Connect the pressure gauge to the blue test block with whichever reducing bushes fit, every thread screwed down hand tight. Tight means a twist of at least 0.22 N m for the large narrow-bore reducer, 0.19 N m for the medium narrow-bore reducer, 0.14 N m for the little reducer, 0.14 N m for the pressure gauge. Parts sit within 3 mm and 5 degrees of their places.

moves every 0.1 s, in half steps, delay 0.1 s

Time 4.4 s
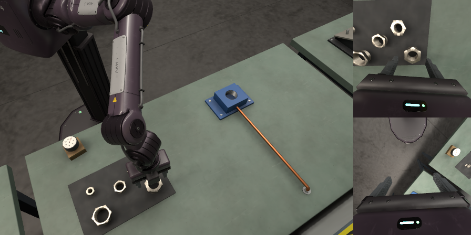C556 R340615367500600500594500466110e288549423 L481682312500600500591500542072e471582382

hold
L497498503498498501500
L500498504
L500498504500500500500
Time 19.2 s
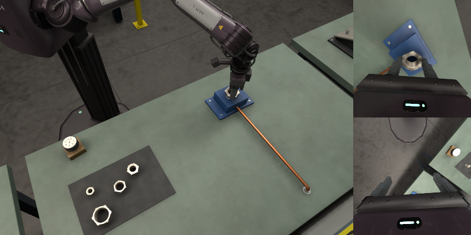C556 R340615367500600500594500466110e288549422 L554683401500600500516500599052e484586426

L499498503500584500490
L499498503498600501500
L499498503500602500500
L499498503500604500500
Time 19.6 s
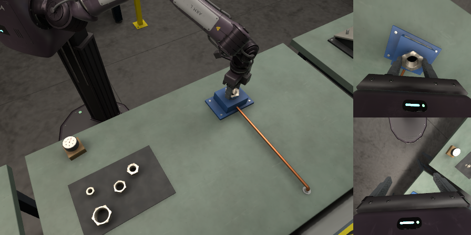C556 R340615367500600500594500466110e288549422 L554683400500600500572500569052e483583424

L499498503500604500500
L499498503500604500500e493484471
L499498503500604500500
L499498503501602502500
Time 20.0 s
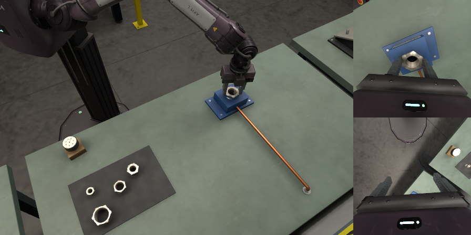C556 R340614367500600500594500466110e288549422 L553683400501600500600499506052e481578419

L499498503501602502500
L499498503500604500500
L499498503500604500500
L499498503502604499500
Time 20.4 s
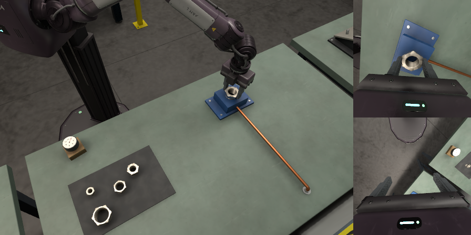C556 R340615367500600500594500466110e288549422 L553683400500600499566499425052e480576414

L499498503502604499500
L499496503502602499500
L499496503502602499500
L499496503502604499500
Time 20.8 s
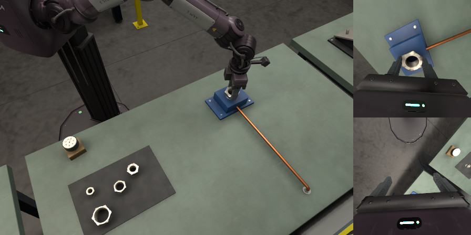C556 R340615367500600500594500466110e288549422 L553683400500600499492499400052e479576409

L499496503502604499500
L499496503502604499500
L499496503502604499500e503526469
L499496503502602499500
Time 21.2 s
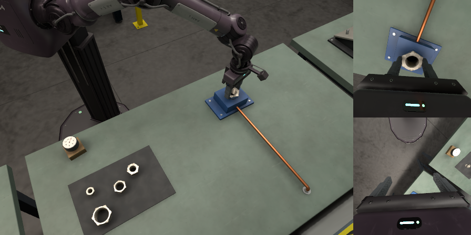C556 R340614367500600500594500466110e288549422 L553683401500600499429499429052e479579403

L499496503501602497500
L499496503501604497500
L499496503501604497500
L499496503499602498500
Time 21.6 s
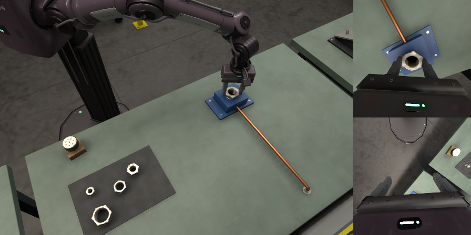C556 R340614367500600500594500466110e288549423 L553684401499600500401499512052e480584398

L499496503499596498500
L499496503499560498500
hold
hold
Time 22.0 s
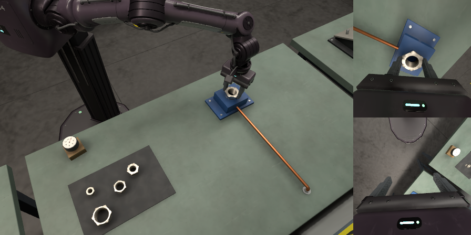C556 R340615367500600500594500466110e288549423 L553684401499600500422500563052e480589395

hold
L498496501499500498516
hold
hold
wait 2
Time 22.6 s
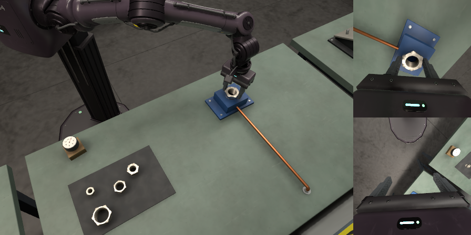C556 R340614367500600500594500466110e288549423 L554683400500600500423500564063e480589395

hold
L500500504500476500500
L499500503500432500500
L499498503500404500500
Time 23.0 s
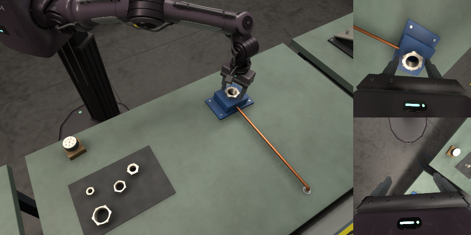C556 R340615367500600500594500466110e288549423 L554683400500600500418500558068e480589395

L497496503500398500500
L497496503499396498500
L498498501499396498500
L499498503500398500500
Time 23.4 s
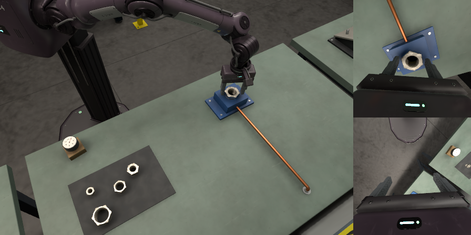C556 R340615367500600500594500466110e288549423 L553683401500600500401500484068e479583399

L499498503500398500500
L499498503500396500500
L499498503499396498500
L497498503500396500500
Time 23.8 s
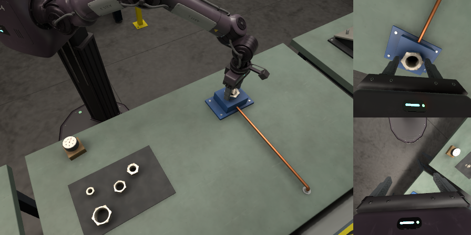C556 R340615367500600500594500466110e288549422 L554683401500600500435500424068e479579404

L498498501500398500500
L498498501500398500500
L499498503500396500500
L499498503500396500500e505502513
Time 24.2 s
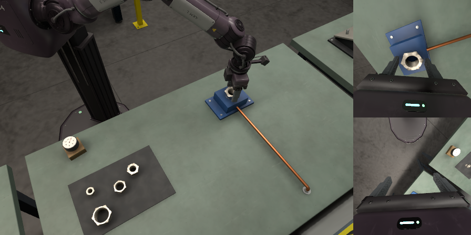C556 R340615367500600500594500466110e288549422 L553683400500600499520499402068e479577410

L499498503502398499500
L499498503502398499500
L499498503500398500500
L499498503499398498500
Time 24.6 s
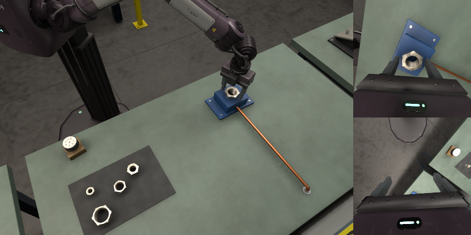C556 R340615367500600500594500466110e288549422 L553683400500600500579500438068e480576414

L499498503500396500500
L499498503500396500500
L499498503500398500500
L498498501500398500500
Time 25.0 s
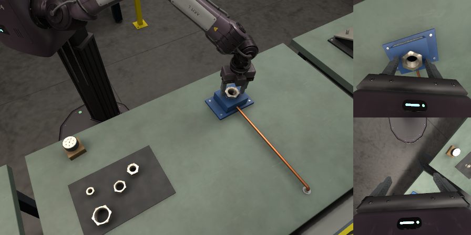C556 R340615367500600500594500466110e288549422 L553683401500600500597500524068e482579420

L498498501500398500500
L499500503500396500500
L499498503500396500500
L497498503500422500500
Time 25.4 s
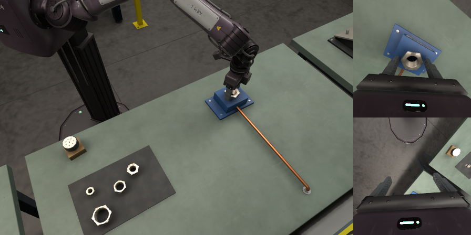C556 R340615367500600500594500466110e288549422 L554683400500600500550500587068e484584425

L497498503500464500500
L499498503
hold
hold
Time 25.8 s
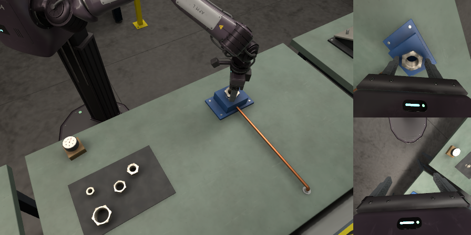C556 R340615367500600500594500466110e288549422 L553683400500600500516500599068e484586427

hold
hold
L498500501
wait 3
L499498503500500500460
L499498503500500500460
L497498503500500500460
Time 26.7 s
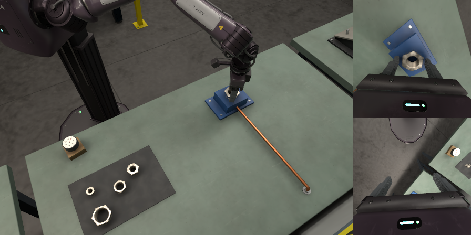C556 R340615367500600500594500466110e288549422 L553684400500600500516500599068e485587426

hold
L499498503499500498460
L498498501498500501490
L498498501498524501490
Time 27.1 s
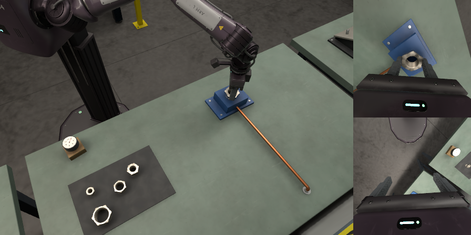C556 R340615367500600500594500466110e288549422 L553684401500600500516500599052e484586426

L498498501498566501490
L499498503500596500500e490476480
L499498503498604501500
L499498503498604501500
